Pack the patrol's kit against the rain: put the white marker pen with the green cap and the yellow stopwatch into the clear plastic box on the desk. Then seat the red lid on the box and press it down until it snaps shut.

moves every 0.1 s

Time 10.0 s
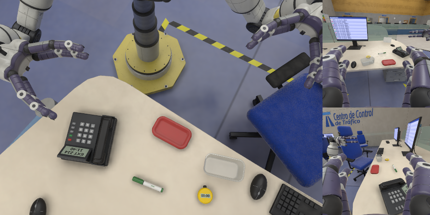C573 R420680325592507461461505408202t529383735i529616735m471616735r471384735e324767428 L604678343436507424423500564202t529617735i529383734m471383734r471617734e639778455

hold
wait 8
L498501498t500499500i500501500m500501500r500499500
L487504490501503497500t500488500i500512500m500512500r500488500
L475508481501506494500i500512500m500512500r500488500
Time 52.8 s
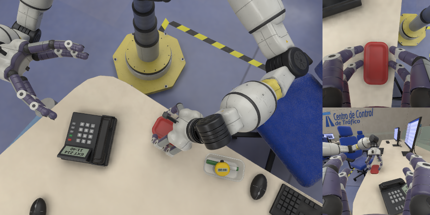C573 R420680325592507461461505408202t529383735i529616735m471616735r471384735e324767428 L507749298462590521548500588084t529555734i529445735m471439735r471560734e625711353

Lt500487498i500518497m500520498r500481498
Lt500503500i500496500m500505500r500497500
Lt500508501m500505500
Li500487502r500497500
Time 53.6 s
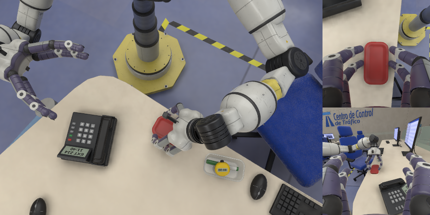C573 R420680325592507461461505408202t529383735i529616735m471616735r471384735e324767428 L508748298462590521548500588087t529556735i529444735m471441735r471560735e625711353

L500479500r500493500
L500467500499499500500m500508499r500492500
L500455500499498500500m500508499
L507451496499496499500m500509499r500491499
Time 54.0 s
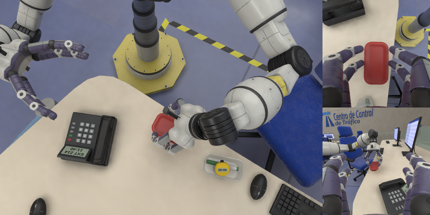C573 R420680325592507461461505408202t529383735i529616735m471616735r471384735e324767428 L508735298461590519546501589087t529556735i529443735m471441735r471560735e625706351

L518456487498495499500r500490499
L530469478498495500500
L539484471499495501500m500510498r500489498
L545495468499495500500r500488498
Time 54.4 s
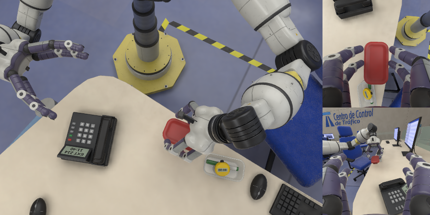C573 R420680325592507461461505408202t529383735i529616735m471616735r471384735e324767428 L521721288460591514539503592087t529556735i529443735m471441735r471560735e628698351

L546500467498495500500
L547500466497494499500m500511498r500488498
L546500466497493499500m500512498r500488498
L545501467497493498500r500487498
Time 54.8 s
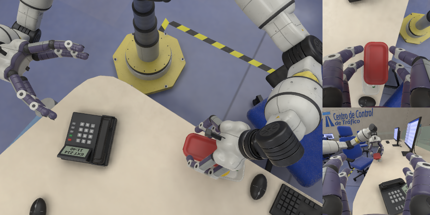C573 R420680325592507461461505408202t529383735i529616735m471616735r471384735e324767428 L541721274459591508531505595087t529556735i529443735m471441734r471559735e634695355

L542501469496494498500m500513498
L538503472496495498500
L532506477497495499500m500514498r500486498
L523509483497496499500
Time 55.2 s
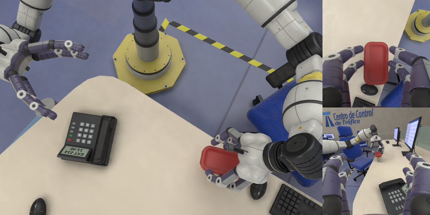C573 R420680325592507461461505408202t529383735i529616735m471616735r471384735e324767428 L556722263458591504525508597087t529556735i529443735m471441734r471559735e638693356

L513513490m500515498r500485498
L505512496498498498500
L501508499
Lm500516498r500484498
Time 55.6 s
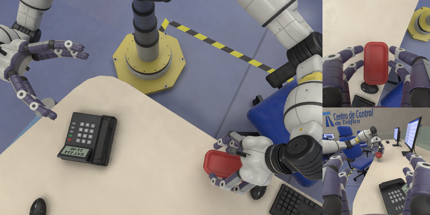C573 R420680325592507461461505408202t529383735i529616735m471616735r471384735e324767428 L558726261459591501523509597087t529556735i529443735m471441734r471559735e639695358

hold
Lm500517498r500483498
hold
Lm500518498
L500505500r500482498
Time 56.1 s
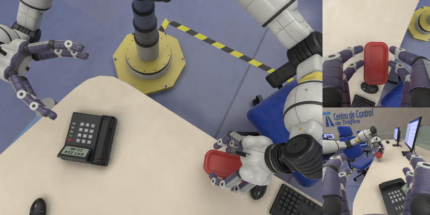C573 R420680325592507461461505408202t529383735i529616735m471616735r471384735e324767428 L558726261460592501523509597088t529556735i529443735m471441734r471559735e639695358

L499513500m500519498
L499518500r500481498
L500516500
L502510499m500519498r500480497
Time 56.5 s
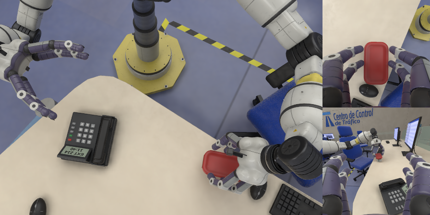C573 R420680325592507461461505408202t529383735i529616735m471616735r471384735e324767428 L558733261460592501523509597087t529556735i529443735m471441735r471559735e640697359

L505505499m500520498
L505502497r500480497
L502499495r500479497
L499500494501500500500m500521497
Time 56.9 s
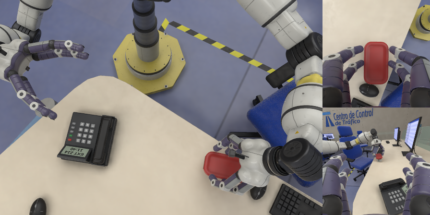C573 R420680325592507461461505408202t529383735i529616735m471616735r471384735e324767428 L559733259459591501523509597088t529556735i529443735m471441735r471559735e640698359

L499501496503500500500r500478496
L500503497505500501500
L500503497505500501500m500521496
L500503498505500501500m500522496r500477496
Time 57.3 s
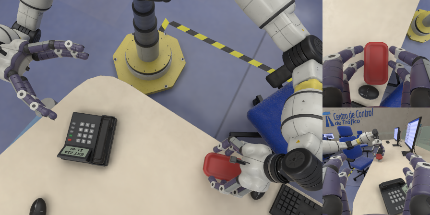C573 R420680325592507461461505408202t529383735i529616735m471616735r471384735e324767428 L559735258458590508523503597087t529556735i529443735m471441735r471559735e636697356

L500502498504499500500
L500502499503500500500
L500501499501500500500m500523496r500476496
Lm500523495
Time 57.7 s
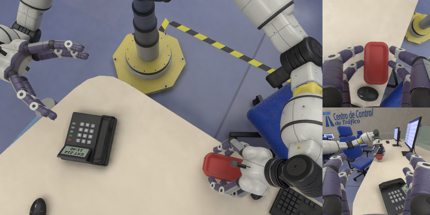C573 R420680325592507461461505408202t529383735i529616735m471616735r471384735e324767428 L559735258457590511523499597087t529556735i529443735m471442735r471559735e633697354

Lr500476495
Lm500524495r500475495
hold
hold
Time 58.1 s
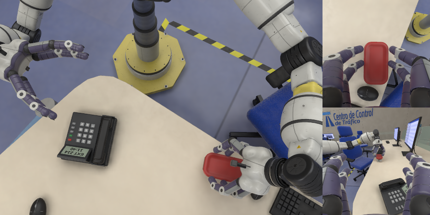C573 R420680325592507461461505408202t529383735i529616735m471616735r471384735e324767428 L559735258457590511523499597088t529556735i529443735m471441735r471558735e633697354

L500502500m500525495r500475495
L500505500
L500508500r500474495
L500508500m500526495
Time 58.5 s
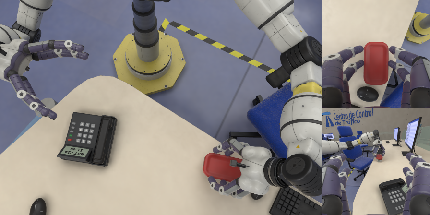C573 R420680325592507461461505408202t529383735i529616735m471616735r471384735e324767428 L559736258457590510523500597087t529556735i529443735m471442734r471558734e634697354

L500510500
L501512500r500473495
L501511500
Lm500526496
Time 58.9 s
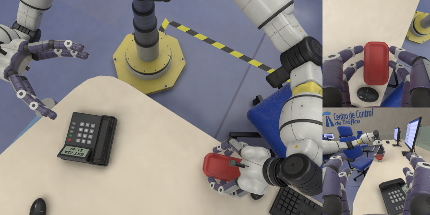C573 R420680325592507461461505408202t529383735i529616735m471616735r471384735e324767428 L559737258458590510523500597087t529556735i529443735m471442734r471559734e634698355

L501505500r500472496
L501499500m500527496r500471496
L501496500
L500493500
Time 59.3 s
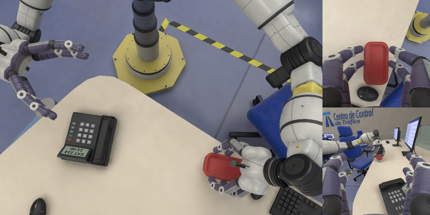C573 R420680325592507461461505408202t529383735i529616735m471616735r471384735e324767428 L559736258458590510523499597087t529556735i529443735m471441734r471558735e634697354

L500492500m500528496r500471495
L500493500r500471495
Lm500529496
L500498500r500470495
